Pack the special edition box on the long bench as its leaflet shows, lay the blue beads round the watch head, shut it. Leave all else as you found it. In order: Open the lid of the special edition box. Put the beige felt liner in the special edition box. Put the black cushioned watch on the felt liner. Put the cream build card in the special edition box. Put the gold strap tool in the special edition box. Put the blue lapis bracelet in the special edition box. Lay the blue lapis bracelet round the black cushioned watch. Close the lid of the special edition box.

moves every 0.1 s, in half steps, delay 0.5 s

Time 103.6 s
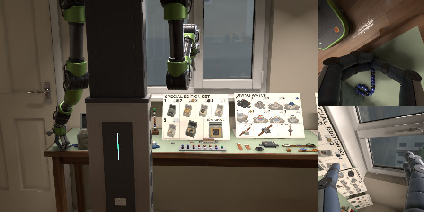C513 R553543740526536590510407535126t500425646i512574647m488574647e521561632 L356672709508599493427511567000t500508629i512495630m488492631e400560644

Lt500505500i500495500m500495500
Lt500509501i500490501m500491500
hold
Lm500495500
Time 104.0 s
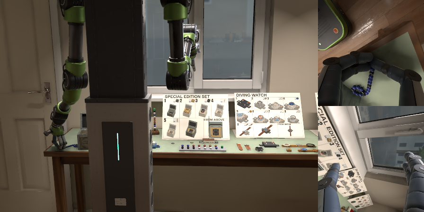C513 R552543740526536590510407535126t500425646i512574647m488574647e521561632 L353672709508599493427511567000t500508629i512495630m488492631e399560645

Li500497500
hold
hold
L502484499
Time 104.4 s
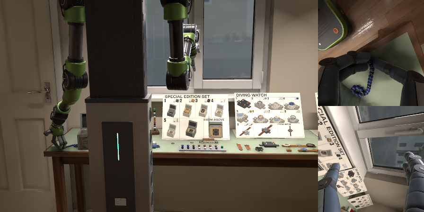C513 R552543740526536590510407535126t500425646i512574647m488574647e521561632 L352671709508599493427511567009t500514629i512489630m488487631e399560645

L505470502t500501500i500499500m500499500
L512458511
L520456521i500499500
L528456532
L533462539
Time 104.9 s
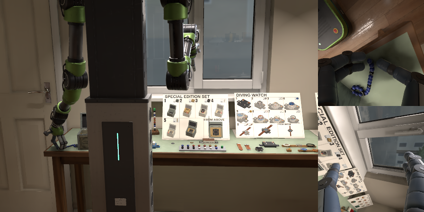C513 R552543740526536590510407535126t500425646i512574647m488574647e521561632 L352671709508599493427511567019t500519630i512482631m488482631e399560645

L532470536
L524480526
L515488514
hold
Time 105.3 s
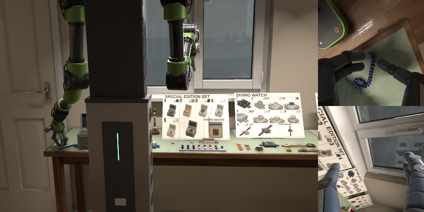C513 R552543740526536590510407535126t500425646i512574647m488574647e521561632 L354666711508599493427510567021t500520630i512481631m488481631e401560642

hold
hold
hold
L499514498503504501500
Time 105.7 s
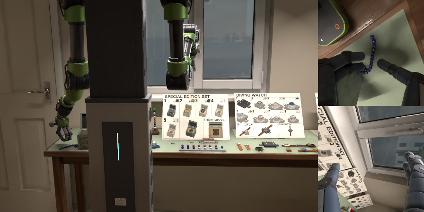C513 R553543740526536590510407535126t500425646i512574647m488574647e521561632 L359661717507599493427510567021t500520630i512481631m488481631e403561642

L501530497503506503500
L501542497503508503500
L504542499503506503500
L502538499503504503500
L502532499
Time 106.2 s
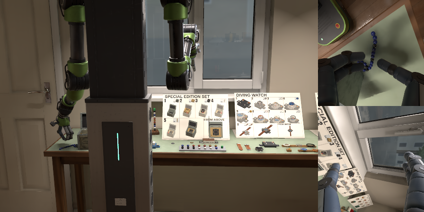C513 R553543740526536590510407535126t500425646i512574647m488574647e521561631 L360660718508599493427511567021t500520630i512481631m488481631e403561642

L503526497
L504520494
L506512492
L507506489
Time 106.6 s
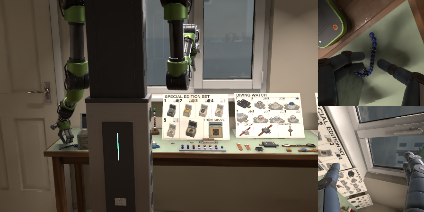C513 R553543740526536590510407535126t500425646i512574647m488574647e521561632 L360666718506600494429508570021t500520630i512481631m488481631e402560645

L507502489
L507502489
hold
hold
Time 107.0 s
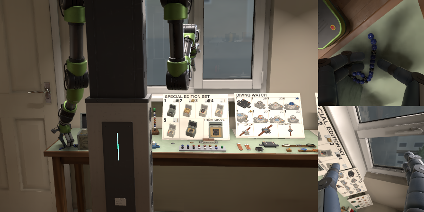C513 R552543740526536590510407535126t500425646i512574647m488574647e521561632 L360671718505600495430507571021t500520630i512481631m488481631e400560648

L503500497
Lt500496500i500504500m500504500
Lt500498499i500502499m500502499
Lt500496498i500503498m500503498
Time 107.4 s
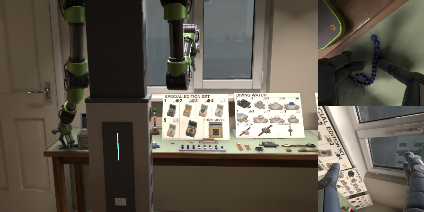C513 R553543740526536590510407535126t500425646i512574647m488574647e521561631 L361672716505600495430507571021t500520630i512481631m488481631e401560647

Lt500497499i500503499m500503499
Lt500497499
Lm500502500
Lt500501501i500499501m500500501
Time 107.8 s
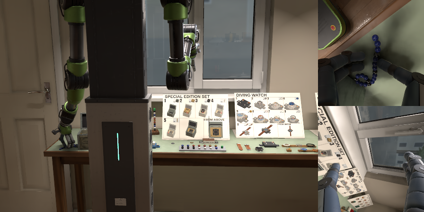C513 R553543740526536590510407535126t500425646i512574647m488574647e521561631 L362672716505600495430507571020t500519629i512482631m488482631e401560646

Lt500501502i500499501
hold
hold
hold
